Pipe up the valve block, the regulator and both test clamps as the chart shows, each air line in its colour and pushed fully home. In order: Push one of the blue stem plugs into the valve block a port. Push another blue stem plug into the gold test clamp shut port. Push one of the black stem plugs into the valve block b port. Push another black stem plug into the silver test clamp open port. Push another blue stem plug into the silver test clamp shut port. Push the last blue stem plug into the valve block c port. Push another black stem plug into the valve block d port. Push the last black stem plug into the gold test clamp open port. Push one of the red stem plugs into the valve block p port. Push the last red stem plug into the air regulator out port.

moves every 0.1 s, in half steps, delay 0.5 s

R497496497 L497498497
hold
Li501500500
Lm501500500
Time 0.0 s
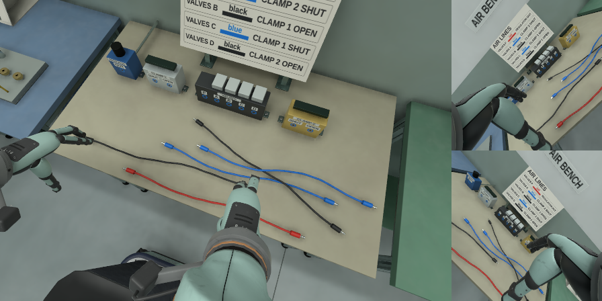C569 R504594262500600500532500595081t513490603i518589604m503589605e529592187 L427604285501600500467500406080t513510603i518411604m504410605e347575273

L497496500i502500500m502500500
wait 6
Ri501500500
Rm501500500
Ri502500500m502500500
hold
hold
hold
hold
hold
B504499500
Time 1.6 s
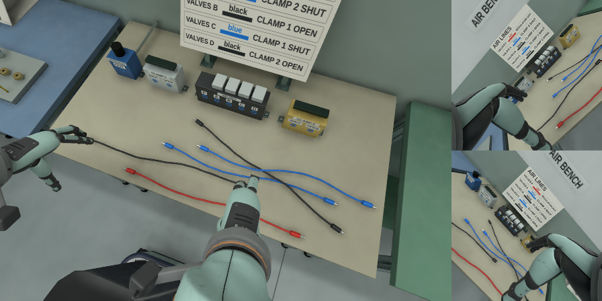C569 R504594262500600500532500595081t513490603i520589604m505589605e529592187 L427604286501600500467500406080t513510603i520411604m505410605e347575273

B513496500
B524492500
B535489500
B545486500
B552484500
B554483500
B554483500
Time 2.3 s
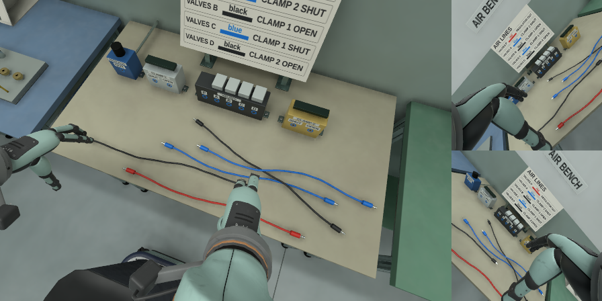C569 R505593264500600500532500595081t513490603i520589604m505589605e532592192 L428603288501600500467501406080t513510603i520411604m505410605e350575279

B552484500
B546486500
B537488501
B528491501
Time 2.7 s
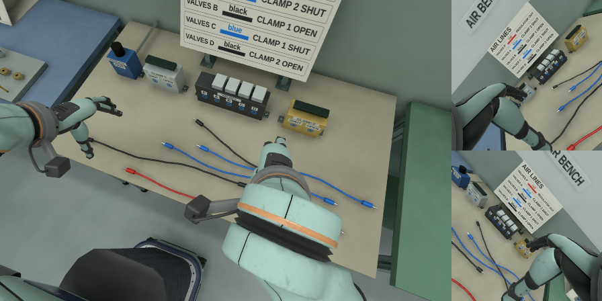C569 R519595283500600499532501595081t513490603i520589604m505589605e546592211 L442604307501600499467500406080t513510603i520411604m505410605e364575297

B516495500
hold
hold
hold
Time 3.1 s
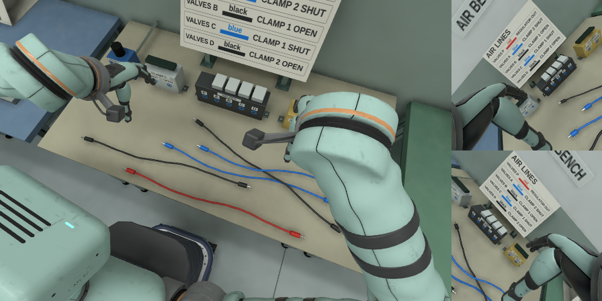C569 R533595302499600499532501595081t513490603i520589604m505589605e559592227 L456604325500600499467500406080t513510603i520411604m505410605e376575314

hold
hold
hold
hold
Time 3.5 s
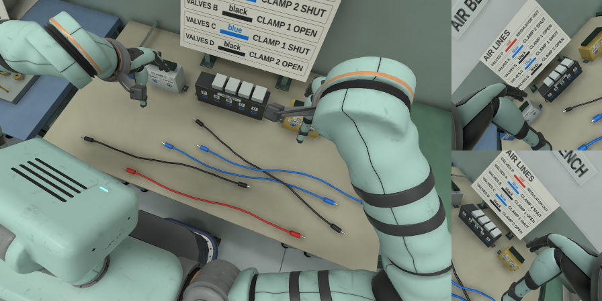C569 R536594306500600500532500595081t513490603i520589604m505589605e561592231 L459604330501600500467500406080t513510603i520411604m505410605e378575317

hold
hold
hold
R512510495t500504501i500492501m500495500 L501508499500504500500t500496501i500508501m500505500
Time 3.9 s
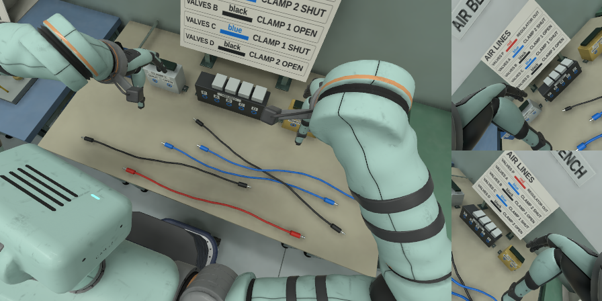C569 R536595306500600499532501595081t513490603i520589604m505589605e561592231 L459604330501600499467500406080t513510603i520411604m505410605e379575317

R529522486t500510501i500487501m500489500 L507518495500506500500t500490501i500513501m500511500
R547534478t500511501i500487500m500488500 L514528494500506500500t500489501i500514500m500512500
R559544473500502500500t500513500i500489500m500488500 L519536490500506500500t500487500i500511500m500512500
R569552471t500511500i500488500m500488500 L522544490500506500500t500489500i500512500m500512500
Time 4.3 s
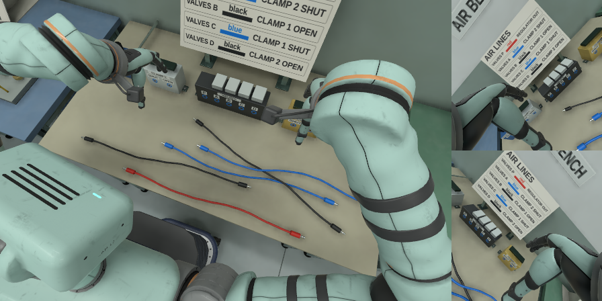C569 R536594306500600500532500595081t513490603i520589604m505589605e561592231 L459604329501600500467500406080t513510603i520411604m505410605e379575317

R578556470t500512500i500488500m500488500 L522548490500506500500t500488500i500512500m500512500
R578558470t500512500i500488500m500488500 L521548492500504497500t500488500i500512500m500512500
R573558469t500511500i500495500m500489500 L518550492499504499500t500489500i500505500m500511500
R573556466t500509500i500496500m500495500 L519552490500506500500t500491500i500504500m500505500
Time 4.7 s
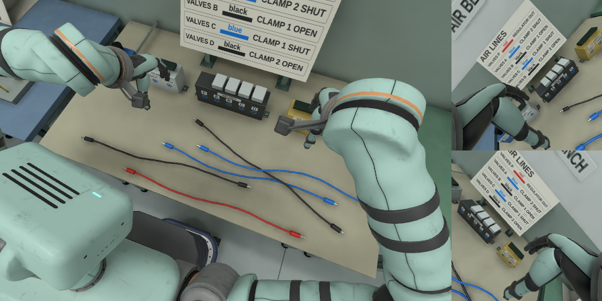C569 R544601303500600500532500595064t513500605i520575605m505578605e564598222 L461609329500600500463500407064t513500605i520425605m505422605e381578320

R575556465t500503500i500498500m500496500 L519554488t500497500m500504500
R572558468t500499500i500499500m500499500 L521552489500504500500t500501500i500501500m500501500
R571560469t501508498i500495499m500494498e493514469 L521550492500506500500t501492498i500505499m500506498
R571562472501502499500t500502500i500499500m500499500e496514478 L519552493t500498500i500501500m500501500e525540520
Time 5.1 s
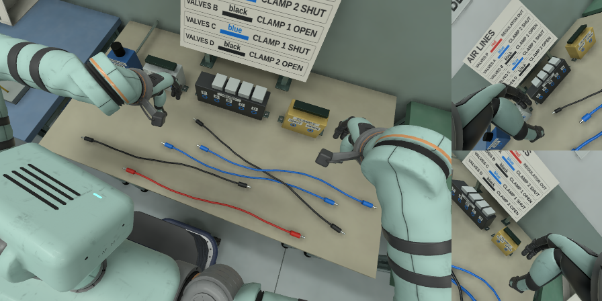C569 R561615296499600500532501595036t513514605i520561605m505564605e564605207 L467621327501600500460500409036t513486605i520439605m505436605e385582323

R571564472t500507498i500497499m500497499 L518552492500504497500t500493498i500503499m500503499e528542520
R569566471t499498501i500502501m500502501 L519554490500506497500t499502501i500498501m500498501e526538516
R566562471 L518554492500506500500i500498500
R558556474t500497501 L515550492500506500500
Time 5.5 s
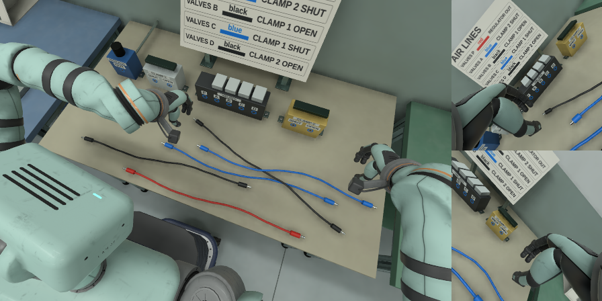C569 R579629289499600499532501595028t513518605i520559605m505559605e561608196 L472633325500600500456500410027t513482605i520441605m505441605e391587326

R547550478499502499500 L512540492
R527538484 L507530495500504500500
R514526491 L503522497500504500500
R505512494 L499512499
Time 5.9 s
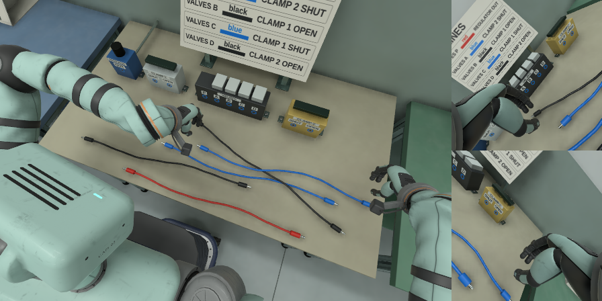C569 R597646283499600500533500594023t513522604i520558606m505557605e560610193 L478648323500600500452500412023t513478604i520443605m505443605e397595330

R500502497 L497504500
hold
hold
hold
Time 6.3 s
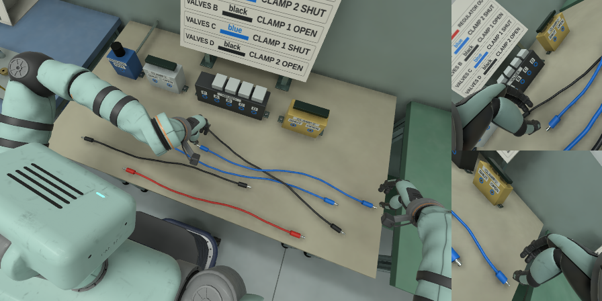C569 R604655279499600499533501594025t513521605i520558606m505558605e561610194 L480655323500600500450500414025t512479605i520442605m505442605e401600331

hold
hold
R496494499 L496494499
R494492497
hold
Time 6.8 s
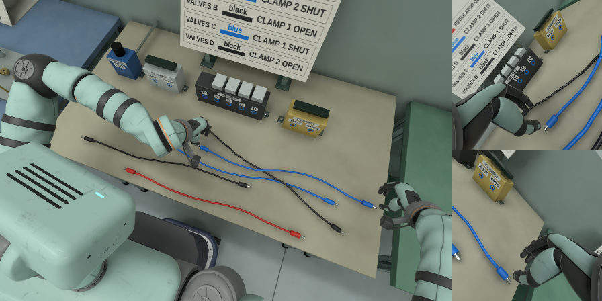C569 R605656279500600499534501594025t513521605i520558606m505558605e561610194 L480656323500600500449500414025t512479605i520442605m505442605e401601332

hold
R494510497501502499500 L501512496501498499500
R491524498501504499500 L505528491501496499500
R490538496500506500500 L505540491500492500500
R491548498500508500500 L503548494500492500500
R494546497 L501544496500494500500
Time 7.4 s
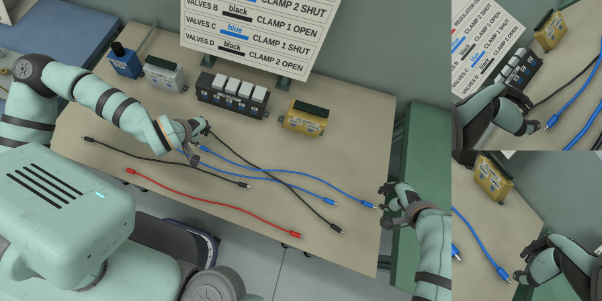C569 R605656279500600499534501594025t513521605i520558606m505558605e560610193 L480656323500600500449500414025t512479605i520442605m505442605e400600332

R496538499 L498536496
R496524499 L498526496
R496514499 L497514497
R496504499 L497506497
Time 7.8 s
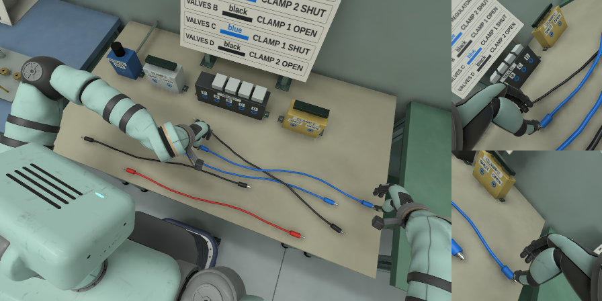C569 R603663278500600500537500593025t513521605i520558606m505558605e560610193 L481664322501600500453500412025t512479605i520442605m505442605e405604332

R496500499
hold
hold
Ri500500499 L497498500
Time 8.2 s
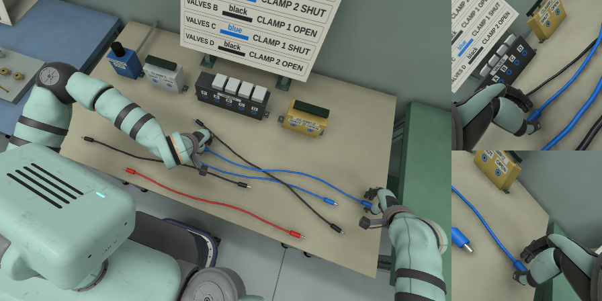C569 R603672278500600500538500592025t513521605i520558606m505558605e560610194 L482671321501600500455500411025t512479605i520442605m505442605e407608332

hold
Rt500504500i500495500m500497500 Lt500495500i500501501m500503500
Rt500506500i500496500m500495500 L500498497t500493500i500504501m500505500
Ri500495500m500495500 Li500505500m500505500
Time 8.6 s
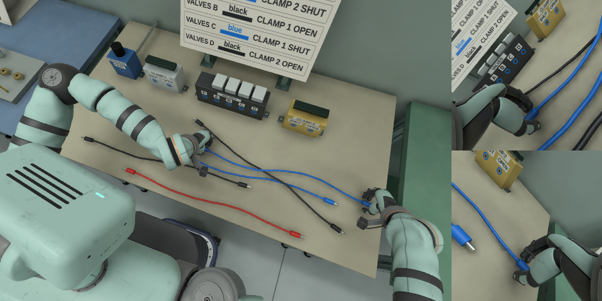C569 R603672278500600500538500592025t513521605i520558605m505558605e560610194 L482672321501600500455500411025t512479605i520442605m505442605e407608332

Rt500505500i500494500m500495500 Lt500494500i500507500m500505500
Rt500505500m500495500 L499500499t500495500i500507500m500505500
Ri500495500m500495500 Li500506500m500505500
Rt501508497i499497498m500497498 Lt501490496i499504498m500504498
R497494500t502517493i498493497m500493496 L499498499t502482493i498507497m500507496
R492476503t502523490i498490496m499491495 L499484499
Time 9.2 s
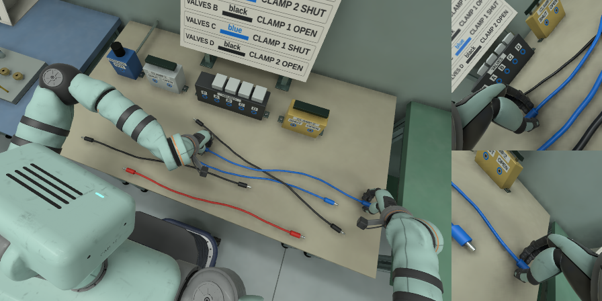C569 R603672278500600500538500592015t513526605i520553605m505553605e561610194 L482672321501600500455500411014t512473605i520446606m505447605e407608332

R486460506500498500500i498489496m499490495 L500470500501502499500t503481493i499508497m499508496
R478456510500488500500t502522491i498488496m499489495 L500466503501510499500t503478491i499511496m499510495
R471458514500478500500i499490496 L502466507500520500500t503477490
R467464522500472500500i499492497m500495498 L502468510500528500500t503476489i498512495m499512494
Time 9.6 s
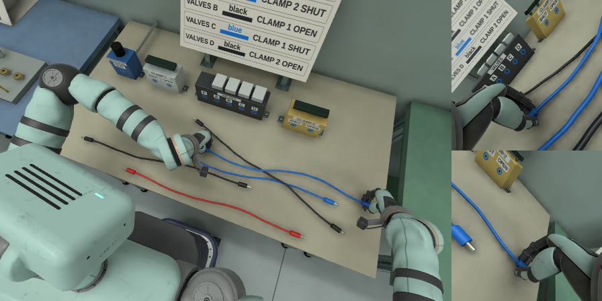C569 R603672278500600500538500592010t513528605i520551605m505551605e561610194 L482672321501600500455500411009t512472605i520450606m505449606e408608332

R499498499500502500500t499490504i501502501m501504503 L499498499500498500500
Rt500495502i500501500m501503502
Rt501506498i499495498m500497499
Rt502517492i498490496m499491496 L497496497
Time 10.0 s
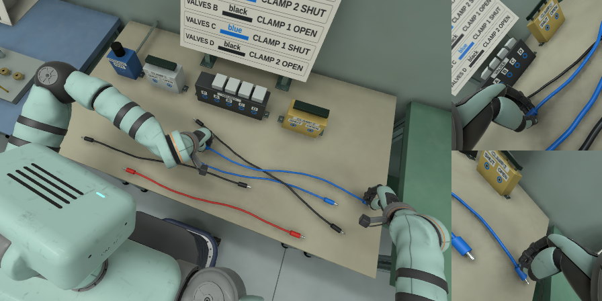C569 R599665281500600500532500595000t513541600i519546604m505544602e560610193 L483667322501600500450501413008t513470604i520449605m506449605e404606333

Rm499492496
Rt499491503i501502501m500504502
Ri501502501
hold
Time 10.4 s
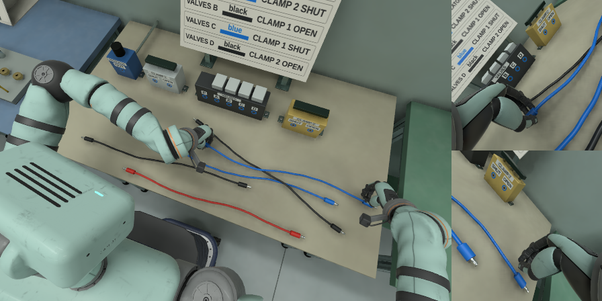C569 R599664281500600500531500595000t513537602i519547604m505546604e560610193 L483666322500600500449500414008t513470604i520449605m505449605e405606332

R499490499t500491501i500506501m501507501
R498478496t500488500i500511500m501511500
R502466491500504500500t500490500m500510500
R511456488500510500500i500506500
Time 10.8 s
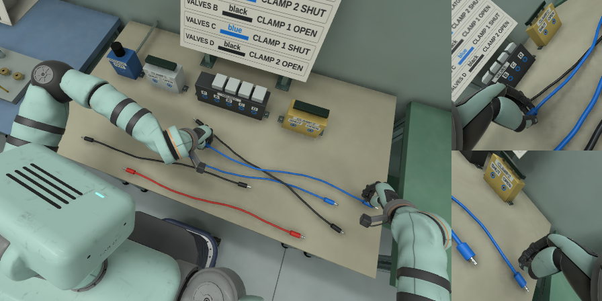C569 R599664281500600500531500595000t513538602i519546604m505544604e560610193 L483666322501600500449500414008t513470604i520449605m505449605e405606332

R519460488500516500500
R522476490500518500500
R518490492501514499500
R510498495501510499500
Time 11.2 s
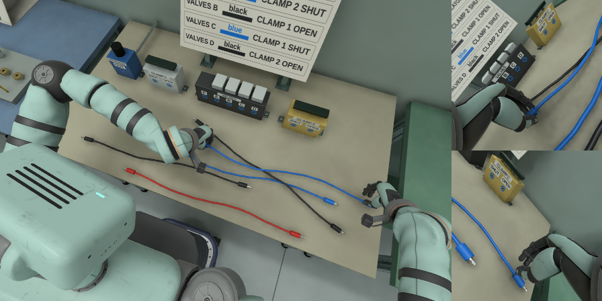C569 R599661281500600500531500595016t513525604i520554605m506554605e560609192 L483666322501600500448500414008t513470604i520449605m505449605e405606332

R503500497500506500500
R500500497
hold
hold
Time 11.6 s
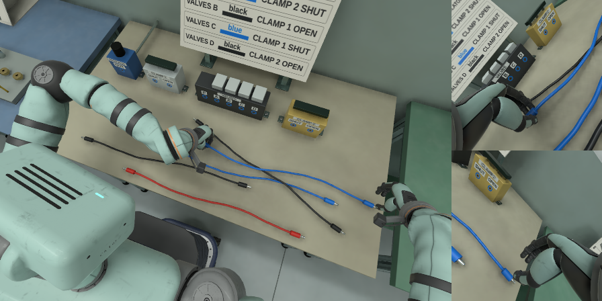C569 R604655278500600500542500591025t512521604i520558605m505558605e559609192 L483666322501600500449500414008t513470604i520449605m505449605e405606332

hold
R494510500
R492526500
R490538502
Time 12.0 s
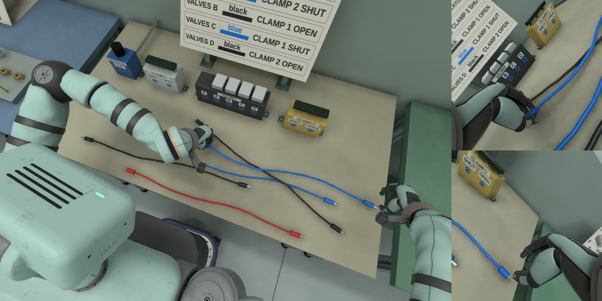C569 R605656278500600500545500589025t512521604i520558605m505558605e559609192 L483666322501600500448500414008t513470604i520449605m505449605e405606332

R490548502
R493546502
R494538500
R497526497499500499500
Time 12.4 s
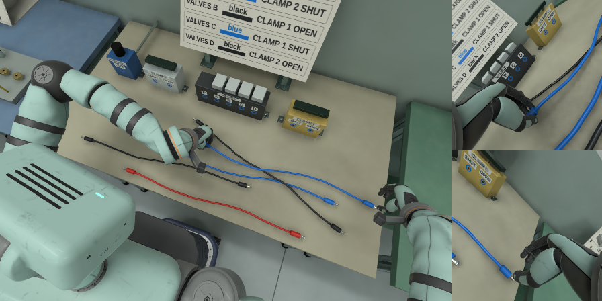C569 R605659278500600500545500589025t512521604i520558605m505558605e559609192 L483666322501600500449500414008t513470604i520449605m505449605e405606332

R499514499
R499506499
R499500499
R499498499
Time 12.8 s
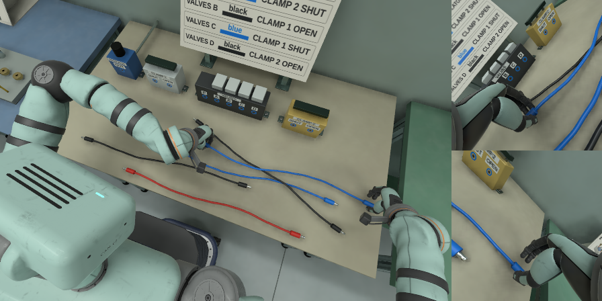C569 R603670279500600500545500589025t512521604i520558605m505558605e560609194 L483666322501600500449500414008t513470604i520449605m505449605e405606332

hold
hold
Rt500505500i500496500m500495500
Lt502477490
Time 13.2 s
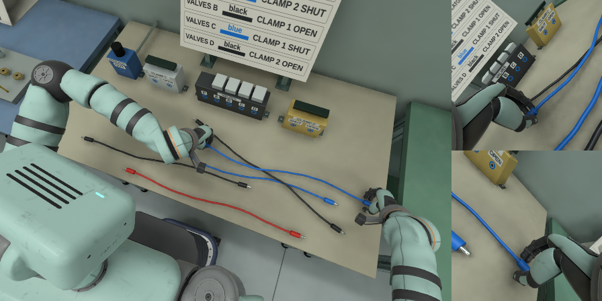C569 R604673279500600499545500589025t513521604i520558605m505558605e560609194 L483666322501600500449500414008t513470604i520449605m505449605e405606332

Rt500505500i500495500m500495500
Rt500504500i500495500m500495500
Rt500504500i500495500m500495500
Rt500504500i500495500m500495500
R499500499t500505500i500496500
Rt501508498i499497499m500497499
R499500499t502517494i499493497m500493496
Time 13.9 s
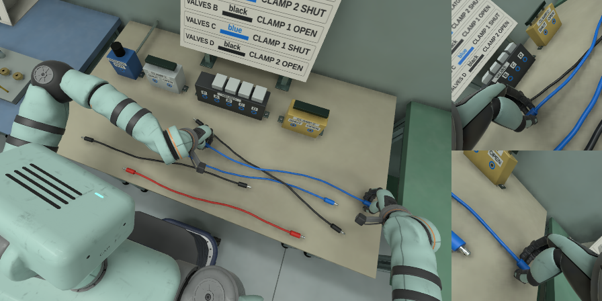C569 R604673279500600499545500589016t513524604i520554605m505553605e561609195 L483666322501600500449500414008t512470604i520449605m505449605e405606332

Rt503525489i498489495m499489494
Rt502523490
Rt502524490i498488495m499488494
R496490502 L497494500
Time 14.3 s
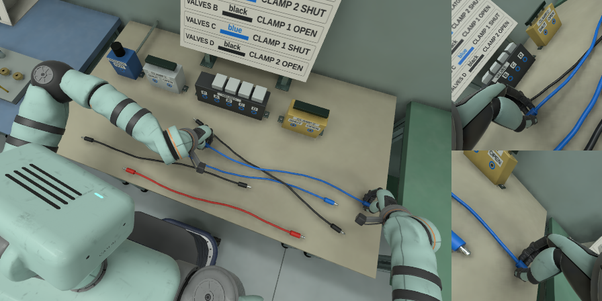C569 R604672279500600499545500589011t513526605i520550606m505549606e561609195 L483666322501600500449500414008t512470604i520449605m505449605e405606332

R490474505e500506497 L497484500
R483460507501496499500 L497476503500504500500
R475456510500486500500 L496476504500512500500
R471460514500476500500 L497478506501520499500
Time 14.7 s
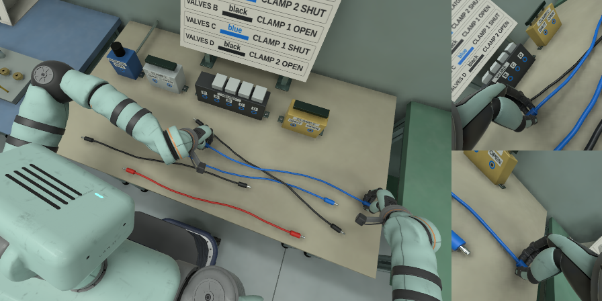C569 R604673279500600499545501589008t513528604i520549605m504549605e561609195 L483666322501600500449500414008t512470604i520449605m505449605e405606332

R470466519500468500500 L499482510501526499500
R467470522501466501500 L499484513500528500500
R463472526501466501500 L498484514500528500500
R459474528500464500500 L498486514499528499500
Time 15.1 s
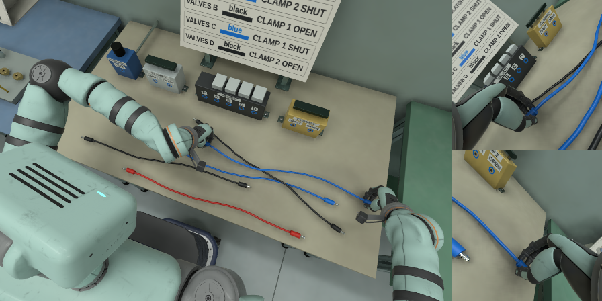C569 R602667280501600499543500590008t513528604i521549605m504548605e560609193 L483663323500600500446500416008t512470604i520449605m505449605e403605333

R458476529500464500500 L498488517499528499500
R455478532500466500500 L498490517500528500500
R454480534500466500500 L500490518500528500500
R452482535499464501500 L498492520500530500500
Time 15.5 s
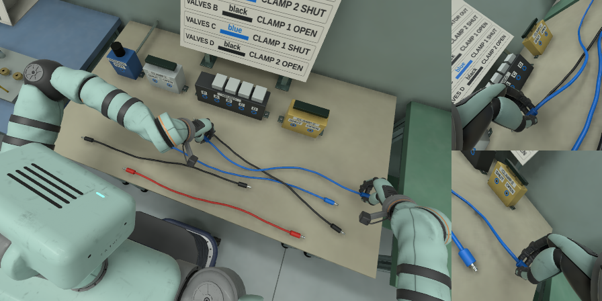C569 R595661285501600500520500598008t512528604i521549605m504548605e561610195 L483660325501600500431501428008t512470604i520449605m505449605e397609335

R452484535499464501500 L498494520500530500500
R451488537501466501500 L498494520499528499500
R448490537501466501500 L500494518499528499500
R450494535500466500500 L500496518501528499500
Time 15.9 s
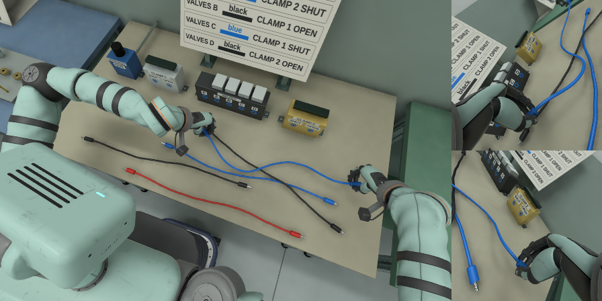C569 R585656292501600500493500600008t512528604i521549605m504548605e563609201 L483658329500600500416500445008t512470604i520449605m505449605e392614337

R451496537500466500500 L500496518501528499500
R451498537501466501500 L500498518500528500500
R452498538501464501500e505494558 L500502518500528500500
R455500535500464500500e502492561 L498504520500528500500
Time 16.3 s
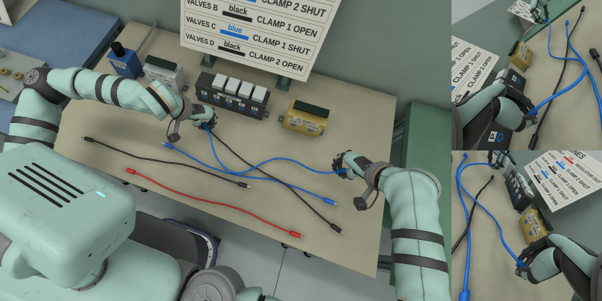C569 R573654301501600500462500593008t512528604i521549605m504548605e566609209 L484657335500600499405500468008t512470604i520449605m505449605e389619338

R458502532500466500500e499492558 L498504520500528500500
R461506532500466500500e499502558 L500504518501530499500
R463508529500466500500e498504560 L498504517501530499500
R465510527500466500500e497512557 L499508516500528500500
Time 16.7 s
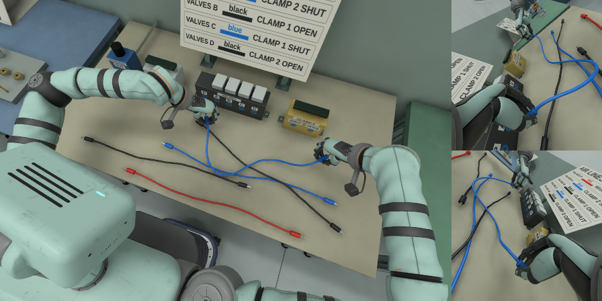C569 R564654308500600500442500581008t512528604i521549605m504548605e567608220 L484657339500600499401500487008t512470604i520449605m505449605e389624339

R467510524501466499500e500526557 L501508514500528500500
R473514521501468499500e503540554 L499508510500526500500
R480512517501472501500e500542548 L498506509500522500500e514508496
R485512514501480501500e498534538 L499508507500516500500e518514498
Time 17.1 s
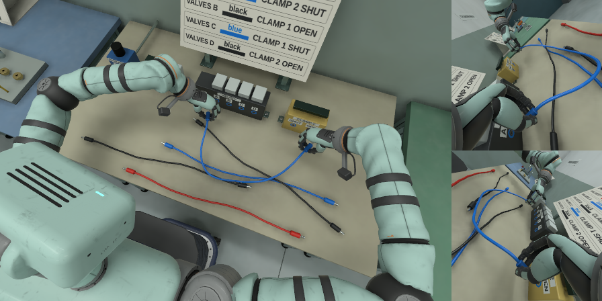C569 R556656316500600500422500562008t512528604i521549605m504548605e567607232 L485658344500600499400500510008t512470604i520449605m505449605e391629339

R486518512500490500500 L499512507501508501500
R488518511 L499514507
R492512506 L497508503
R496506502 L497502500
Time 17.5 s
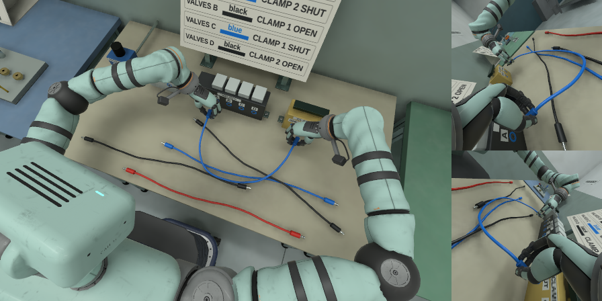C569 R550659321500600501408500540008t512528604i521549605m504548605e567614243 L485661347500600498405501530008t512470604i520449605m505449605e394631338

hold
hold
Lt504477490i498513495
R496496499
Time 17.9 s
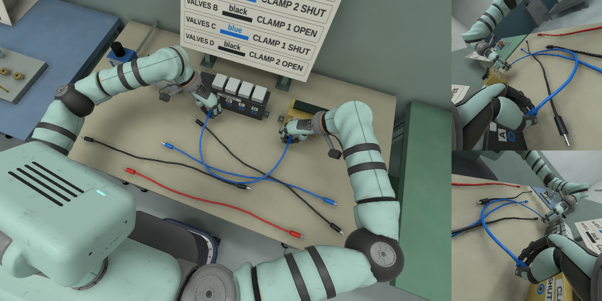C569 R547663324500600500406500534008t512528604i521549605m504548605e567617246 L486664349499600499407500536008t512470604i520449605m505449605e396634338

hold
hold
R502498510500496500500 L502498510
R508498521497494500500t504524490i497487495 L507498519499500499500
R508498524499496499500 L510498522
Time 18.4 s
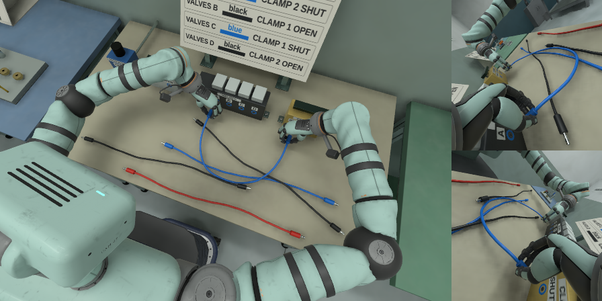C569 R547664324500600501406500534008t512528604i521549605m504548605e567617246 L486664349499600499406500535008t512470604i520449605m505449605e396634338

R504498520500498500500 L510498519
R502496513500498500500t503521492i496489496m500491496 L505496512
R500496508t502518494i497491497m500492497e493514523 L502496507
R499496507e494514519 L500496506
